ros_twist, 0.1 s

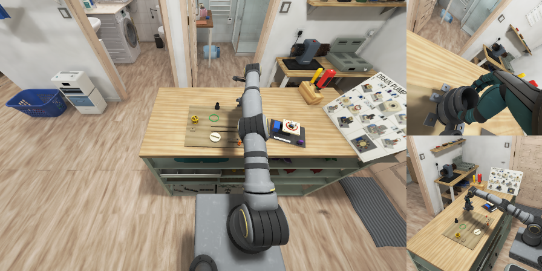R 710 -104 161, 0 0 -100, 83 -56 0, 47, tips 13 7 105, 20 66 105, 5 68 106. Base. Head 0 53. Camera 16 162 678, 60 0 -80, 0 -100 0

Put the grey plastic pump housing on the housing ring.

twist: {linear: {x: 0.000, y: 0.000, z: 0.000}, angular: {x: 0.00, y: 0.00, z: 0.00}}
gripper: {position: 0.032}
thumb: {thumb_x: 0.000, thumb_y: 0.000, thumb_z: 0.000}
index: {index_x: 0.000, index_y: 0.000, index_z: 0.000}
middle: {middle_x: 0.000, middle_y: 0.000, middle_z: 0.000}
cmd_vel: {linear: {x: -0.063, y: -0.247}, angular: {z: 0.00}}
head: {pan: 0.00, tilt: 0.00}
